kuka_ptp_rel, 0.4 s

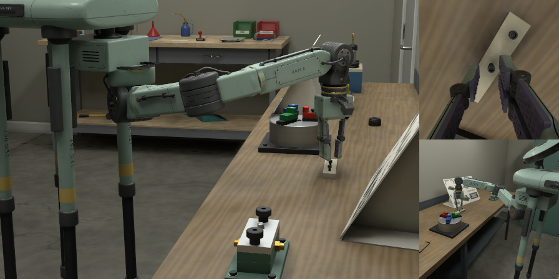R joints 35 100 -80 87 100 -100 -80, 770 95 54, 0 0 -100, -71 -70 0, 24. Torso joints 618. Base. Camera 1251 -1548 492, -44 87 -23, 89 45 -1

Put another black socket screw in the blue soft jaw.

PTP_REL {A1 0.04, A2 -0.75, A3 -0.40, A4 0.41, A5 -0.68, A6 0.47, A7 0.17}
